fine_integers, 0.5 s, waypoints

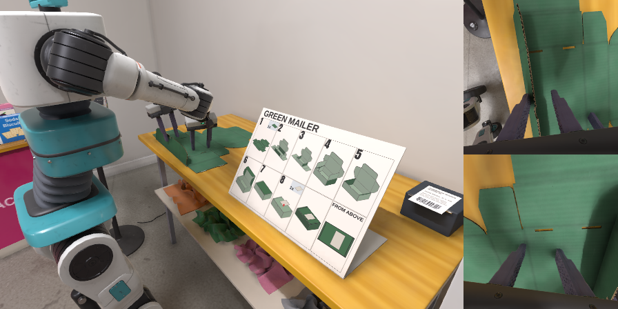R 545 150 798, 14 35 -93, -93 38 0, 59. L 459 253 841, 17 -2 -99, 98 -13 17, 42. Base. Camera -76 -778 1264, 60 68 -42, 74 -67 -3
54492,15010,79850,-15691,23261,3009,5917,45894,25299,84112,22624,19836,1753,4185,0,0,0

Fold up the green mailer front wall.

54375,14962,79506,-15740,23297,2982,5973,43048,25686,80829,23651,20734,-49,48,-5,1,10
